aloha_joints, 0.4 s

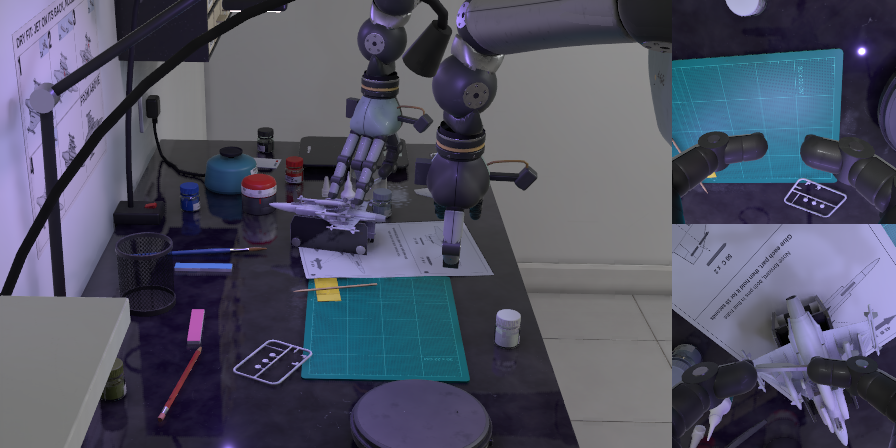R joints 110 30 -115 99 -71 15 101, 545 -147 864, 1 4 -100, 53 85 4, 29, tips 0 -25 129, 23 93 137, 0 21 130, -23 93 137. L joints 126 44 -123 121 -67 19 65, 457 207 904, -1 -7 -100, 17 98 -7, 19, tips 0 19 129, 23 -102 129, 0 -17 131, -23 -101 131. Torso joints 633. Base. Camera 609 1398 1476, 0 -91 -41, -100 -1 1
[2.192, 0.770, -2.154, 2.119, -1.165, 0.330, 1.126, 0.15, 0.000, 0.019, 0.129, 0.023, -0.102, 0.129, 0.000, -0.017, 0.131, -0.023, -0.101, 0.131, 1.922, 0.515, -1.998, 1.736, -1.233, 0.257, 1.759, 0.23, 0.000, -0.025, 0.129, 0.023, 0.093, 0.137, 0.000, 0.021, 0.130, -0.023, 0.093, 0.137, 0.633, 0.000, 0.000, 0.000]

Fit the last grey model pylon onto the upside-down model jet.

[2.193, 0.771, -2.154, 2.120, -1.165, 0.330, 1.126, 0.15, 0.000, 0.019, 0.129, 0.023, -0.102, 0.129, 0.000, -0.017, 0.131, -0.023, -0.103, 0.128, 1.919, 0.535, -2.005, 1.700, -1.231, 0.257, 2.159, 0.11, 0.000, -0.024, 0.128, 0.023, 0.094, 0.136, 0.000, 0.019, 0.129, -0.023, 0.093, 0.137, 0.633, 0.000, 0.000, 0.000]
